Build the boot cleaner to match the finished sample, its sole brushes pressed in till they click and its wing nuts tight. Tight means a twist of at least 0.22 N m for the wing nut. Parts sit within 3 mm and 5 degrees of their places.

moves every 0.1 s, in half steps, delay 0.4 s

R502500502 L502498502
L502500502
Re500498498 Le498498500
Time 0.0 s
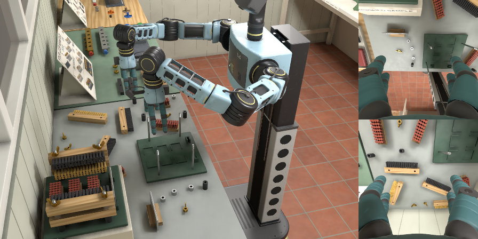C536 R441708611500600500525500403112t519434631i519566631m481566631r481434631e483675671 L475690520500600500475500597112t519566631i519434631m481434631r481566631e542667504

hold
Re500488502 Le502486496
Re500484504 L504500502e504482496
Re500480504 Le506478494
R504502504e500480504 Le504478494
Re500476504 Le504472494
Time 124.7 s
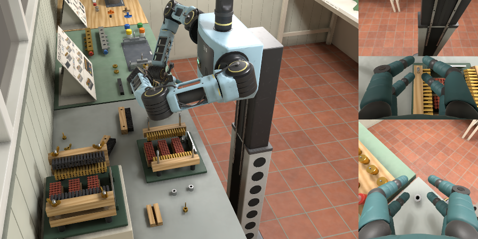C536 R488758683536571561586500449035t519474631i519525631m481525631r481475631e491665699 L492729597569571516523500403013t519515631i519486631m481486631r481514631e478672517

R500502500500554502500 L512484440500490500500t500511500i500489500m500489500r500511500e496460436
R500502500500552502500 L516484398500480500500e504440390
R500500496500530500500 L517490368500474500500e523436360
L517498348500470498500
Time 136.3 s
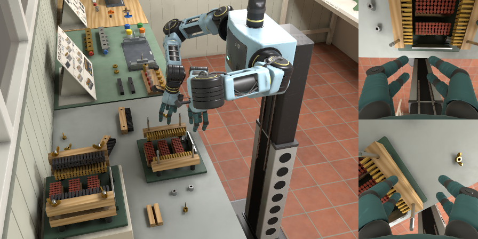C536 R481746602487599505523498597072t519456631i519544631m481544631r481456631e490680675 L512727562500600500476500597035t519526631i519475631m481475631r481525631e516645491

R502500494498492498500
hold
R502500500
hold
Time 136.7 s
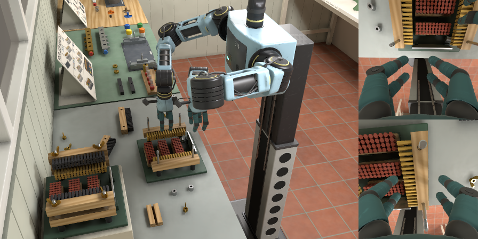C536 R478747591499600501480499598072t519456631i519544631m481544631r481456631e485679666 L512727561500600500476500597035t519526631i519475631m481475631r481525631e516645491

R502508500
R504524500
R504538498
R504544500
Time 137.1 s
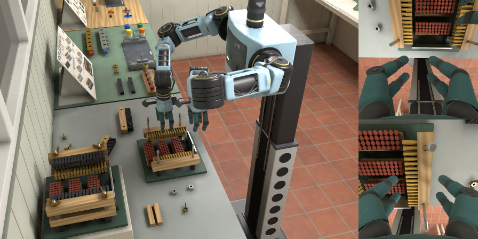C536 R479747590500600500476500597072t519456631i519544631m481544631r481456631e485679665 L512727561500600500476500597035t519526631i519475631m481475631r481525631e516645491

R502542500
R502534500
R502524500
hold
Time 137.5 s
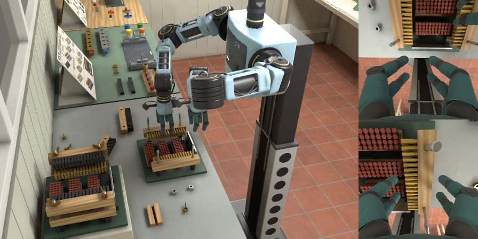C536 R479751590500600500476500597072t519456631i519544631m481544631r481456631e486681665 L512727561500600500476500597035t519526631i519475631m481475631r481525631e516645491

hold
hold
hold
Rt500512500i500488500m500489500r500512500
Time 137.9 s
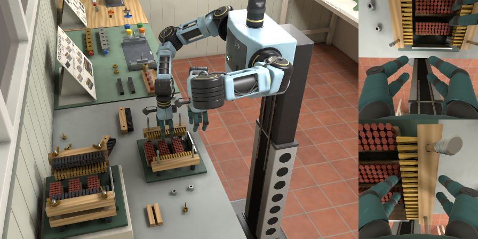C536 R479757590500600500476500597072t519456631i519544631m481544631r481456631e486683664 L512727561500600500476500597035t519526631i519475631m481475631r481525631e516645491

hold
Rt500512500i500488500m500489500r500512500
Rt500505500i500501500m500501500r500512500
Rt500505499i500492499m500493499r500507499
Rt500514497i500477495m500477495r500520495
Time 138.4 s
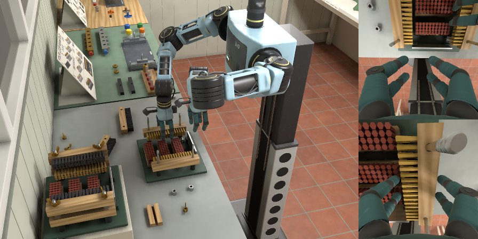C536 R479757590500600500476500597060t519462631i519539631m481539632r481461631e486683664 L512727561500600500476500597035t519526631i519475631m481475631r481525631e516645491

Rt500522493i500462488m500462488r500532489
Rt500524493i500460487m500460487r500535487
R502496500t500523493i500461487m500461487
R502492500
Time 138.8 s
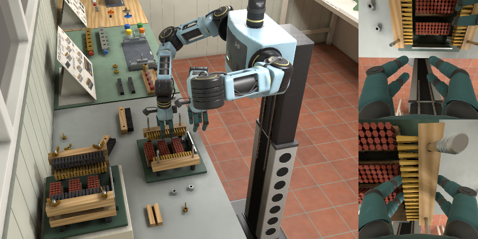C536 R479757590500600500476500597054t519467631i519537631m481537631r481467632e486683664 L512727561500600500476500597035t519526631i519475631m481475631r481525631e516645491

R502486500m500462487
R502478500
R502470500
R502460500
R502452500
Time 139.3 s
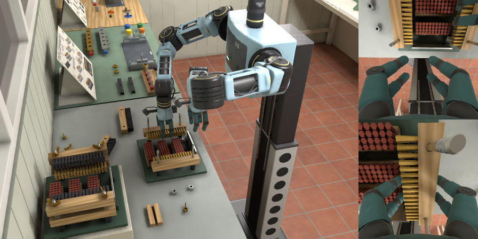C536 R479757590500600500476500597051t519468631i519536631m481536631r481468631e486683664 L512727561500600500476500597035t519526631i519475631m481475631r481525631e516645491

R502446500
R502442500
R502440500
R502440500
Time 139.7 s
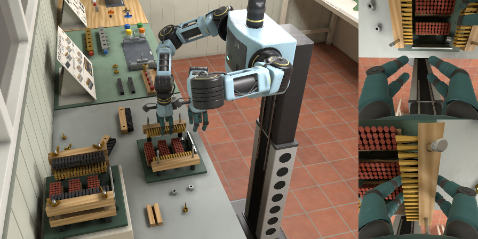C536 R479752590500600500476500597051t519468631i519536631m481536631r481468631e486682664 L512727561500600500476500597035t519526631i519475631m481475631r481525631e516645491

R502444500
R502446500
R502452500
R502458500
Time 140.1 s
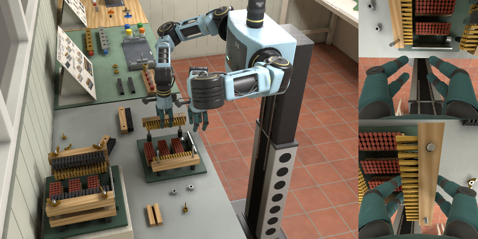C536 R479742590500600499476500597051t519468630i519536631m481536631r481468631e485678665 L512727561500600500476500597035t519526631i519475631m481475631r481525631e516645491

R502464500
R502472500
R502482500
hold
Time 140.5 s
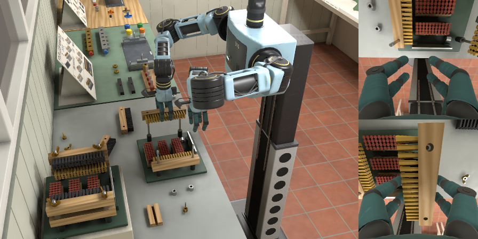C536 R479733590500600500476500597051t519468630i519536631m481536631r481468631e484675666 L512727561500600500476500597035t519526631i519475631m481475631r481525631e516645491

hold
hold
R490490512 L506504522
R474484528 L506514546500500498500
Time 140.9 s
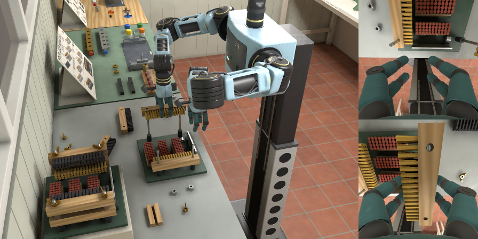C536 R479729590500600500476500597051t519468630i519536631m481536631r481468631e483673666 L512727561500600500476500597035t519526631i519475631m481475631r481525631e516645491

R450484554 L496546574500502496500
R434492574 L482578588502502494500
R430500580 L466598582e464568588
R438504572 L456598564504500496500e476562574
R454508556e516488532 L460580540e488550550
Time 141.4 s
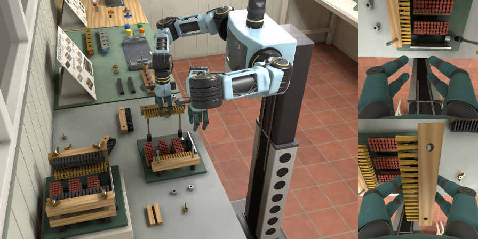C536 R478728590500600500476500597051t519468630i519536631m481536631r481468631e483672668 L513728563500600500476500597035t519526631i519475631m481475631r481525631e514646494

R470508538 L470558520502500498500
R484506520 L484534506502500500500
R496502508502500500500
hold
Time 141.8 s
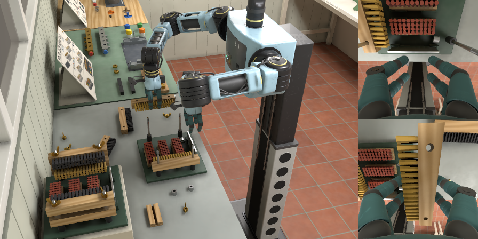C536 R465728604500600499476501597051t519468630i519536631m481536631r481468631e487670677 L508743578504600500477501597035t519526631i519475631m481475631r481525631e508656508

hold
hold
hold
hold
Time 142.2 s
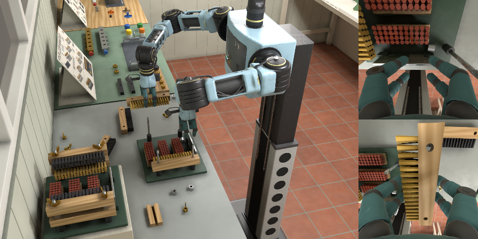C536 R461729609500600500476500597051t519468630i519536631m481536631r481468631e489668680 L504750580506600501477501597035t519526631i519475631m481475631r481525631e507661512

R502498496
hold
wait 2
R504496498 Lt500510500i500508500m500495500r500509500
Lt500522500i500511498r500514501
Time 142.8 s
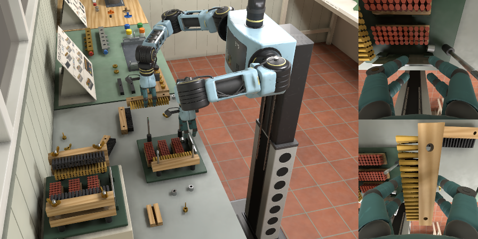C536 R461729608500600500476500597051t519468630i519536631m481536631r481468631e488668680 L503751581505600501477500597035t519526631i519475631m481475631r481525631e507661512

Lt500521500i500511498r500514501
Li500511498r500514500
Li500510498r500512500
Lt500501500i500509498
Li500509497
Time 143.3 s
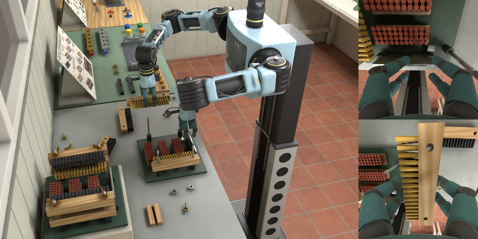C536 R461729608500600500476500597051t519468630i519536631m481536631r481468631e488668679 L503751581505600501477500597039t519536631i519480631m481472631r481532631e507661512

Li500508497
hold
Li500503499
hold
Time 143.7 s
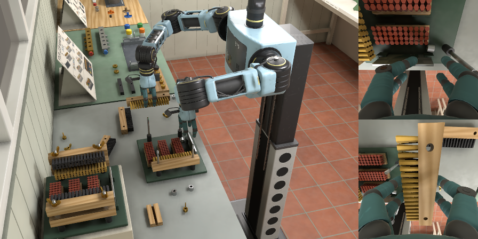C536 R461729608500600500476500597051t519468630i519536631m481536631r481468631e488668679 L503751581505600501477500597040t519549631i519492628m481470631r481546632e507661512

hold
L506504500498500512500t500502500i500458507m500479500r500503500
L508510500496500520500i500449506
L508516500496500520500t500502500
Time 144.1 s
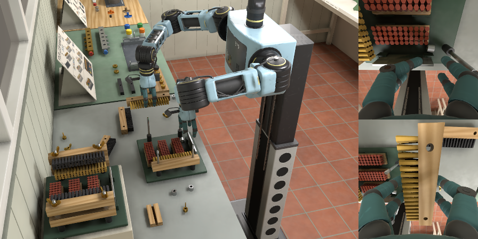C536 R461729608500600500476500597051t519468630i519536631m481536631r481468631e488668679 L503751581505600501477500597033t519549631i519500625m481470631r481548632e507661512

L506520500
L504526500
L502532500
L502536500
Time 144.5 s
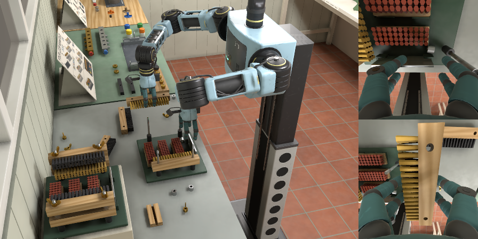C536 R461729608500600500476500597051t519468630i519536631m481536631r481468631e488668679 L504752581499600500476500597071t519550631i519463633m481454632r481550632e507660513

L502538500
L504538500
L504536498
L502532498
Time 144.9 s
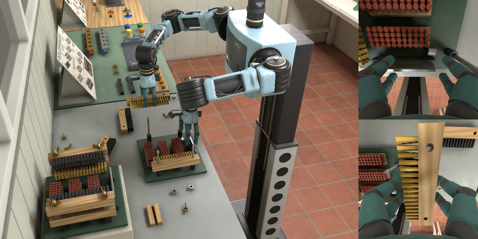C536 R461729608500600500476500597051t519468630i519536631m481536631r481468631e488668679 L504756581496600499476500597085t519551631i519450632m481450631r481550632e506662515

L502530498
L502526498
L502520498
hold
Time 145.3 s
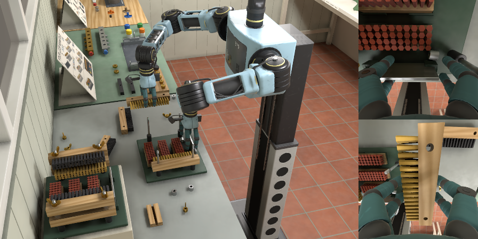C536 R461729608500600500476500597051t519468630i519536631m481536631r481468631e488668679 L504763581496600499476500597085t519551631i519449631m481449631r481550632e507667517

hold
hold
hold
Lt500483500i500513501
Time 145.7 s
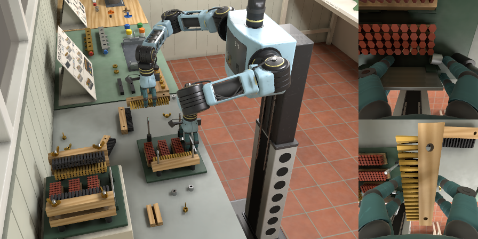C536 R461729608500600500476500597051t519468630i519536631m481536631r481468631e488668679 L504767581496600499477500597085t519551631i519449631m481449631r481550632e507670518

L502500500t500478501i500514501
Lt500480501i500514501
Lt500484500i500512500
Lt500484499i500511500
Lt500483498i500511500
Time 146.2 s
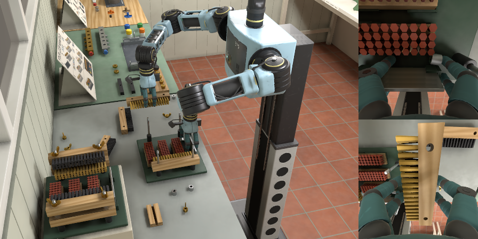C536 R461729608500600500476500597051t519468630i519536631m481536631r481468631e488668679 L504767581495600499477500597071t519542632i519455632m481449631r481550632e507670518

Lt500484497i500511499
Lt500493499i500511499
Lt500501500i500511499
Lt500505501i500509499
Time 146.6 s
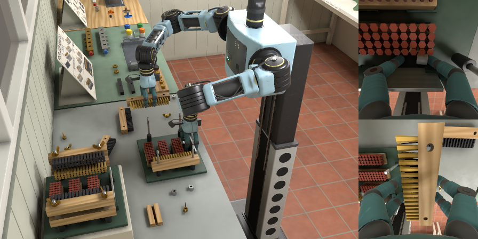C536 R461729608500600500476500597051t519468630i519536631m481536631r481468631e488668679 L504767581495600499477500597035t519519632i519468633m481449631r481550632e507670518

Lt500508501
Lt500508501
Lt500504501i500504500
Lt500498500i500502500
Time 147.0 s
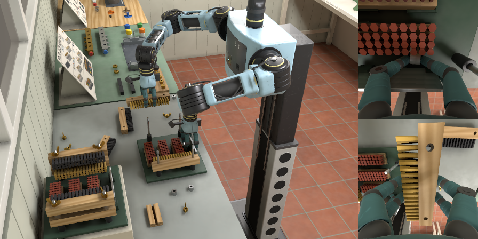C536 R461729608500600500476500597051t519468630i519536631m481536631r481468631e488668679 L504768581495600499476500597016t519511631i519479632m481449631r481550632e507670518

Lt500495500
L502496498t500491499
L504492498t500491498i500501500
L504484498t500492497i500503499
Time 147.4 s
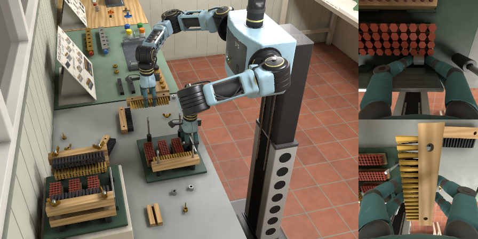C536 R461729608500600500476500597051t519468630i519536631m481536631r481468631e488668679 L504768581495600499477500597018t519519632i519485631m481449631r481551632e507670518

L504474496
L504464496t500498497
L502454494t500501498
L504448494t500504499
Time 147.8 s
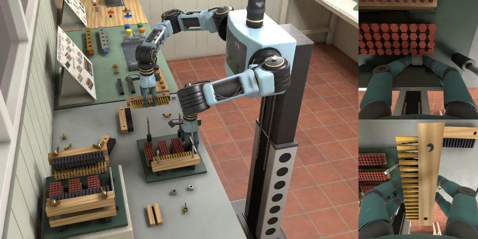C536 R461729608500600500476500597051t519468630i519536631m481536631r481468631e488668679 L504767581495600499476500597013t519512631i519483632m481449631r481551632e507670518

L504446492t500505501
L504446490
L504450488t500498502i500503499
L504462490t500495502i500504499
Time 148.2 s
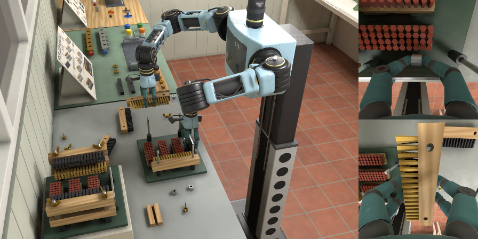C536 R461729608500600500476500597051t519468630i519536631m481536631r481468631e488668679 L504761580495600499476500597013t519513629i519483632m481449631r481551632e507667516

L504478494t500492502i500505499
Lt500491500
Lt500492498
Lt500494495i500507498
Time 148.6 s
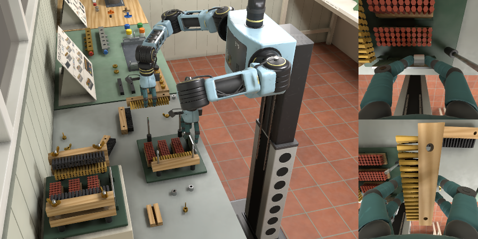C536 R461729608500600500476500597051t519468630i519536631m481536631r481468631e488668679 L504752579495600499476500597014t519516631i519486631m481449631r481551632e507661513

Lt500502497
R504494498t500522494r500535486 L502494496500498500500t500506497
R514476500 L500472490500496500500
R526454498 L496446480500492500500t500497500e504460476
